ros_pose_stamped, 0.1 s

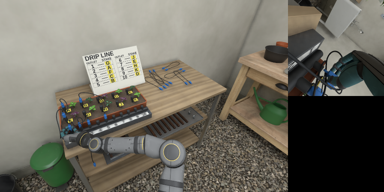R 625 204 942, 99 4 -14, -3 100 1, 8, tips 13 29 104, 18 49 105, 3 50 104. Base. Camera 31 66 1544, 71 -32 -63, -40 -91 0
pose: {position: {x: 0.6247, y: 0.2039, z: 0.9419}, orientation: {x: -0.009, y: 0.756, z: 0.016, w: 0.655}}
gripper: {position: 0.0078}
thumb: {thumb_x: 0.0128, thumb_y: 0.0288, thumb_z: 0.1039}
index: {index_x: 0.0181, index_y: 0.0487, index_z: 0.1049}
middle: {middle_x: 0.0030, middle_y: 0.0495, middle_z: 0.1044}
base: {forward: 0.0000, left: 0.0000, turn_left: 0.000}

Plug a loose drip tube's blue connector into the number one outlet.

pose: {position: {x: 0.6297, y: 0.2037, z: 0.9416}, orientation: {x: -0.008, y: 0.756, z: 0.016, w: 0.655}}
gripper: {position: 0.0000}
thumb: {thumb_x: 0.0148, thumb_y: 0.0433, thumb_z: 0.0985}
index: {index_x: 0.0170, index_y: 0.0388, index_z: 0.1011}
middle: {middle_x: 0.0034, middle_y: 0.0441, middle_z: 0.1020}
base: {forward: -0.0002, left: 0.0001, turn_left: 0.000}
